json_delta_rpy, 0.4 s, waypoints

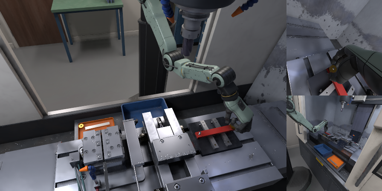R 495 616 1020, 0 0 -100, 33 94 0, 32, tips 20 31 149, 31 82 150, 8 82 150, -13 49 79. Base. Camera 1119 414 1730, -64 -26 -73, -39 92 2

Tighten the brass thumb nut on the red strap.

{"arm": {"position": {"x": -0.1, "y": 0.0, "z": 0.0}, "rotation": {"roll": 0.0, "pitch": 0.0, "yaw": -0.1}, "grip": 0.19, "thumb": {"thumb_x": 0.1, "thumb_y": 2.0, "thumb_z": 0.1}, "index": {"index_x": 0.0, "index_y": -8.6, "index_z": 0.0}, "middle": {"middle_x": 0.0, "middle_y": -3.2, "middle_z": -0.8}, "ring": {"ring_x": 0.0, "ring_y": 0.0, "ring_z": 0.1}}, "base": {"forward": -0.1, "left": 0.0, "turn_left": 0.0}}
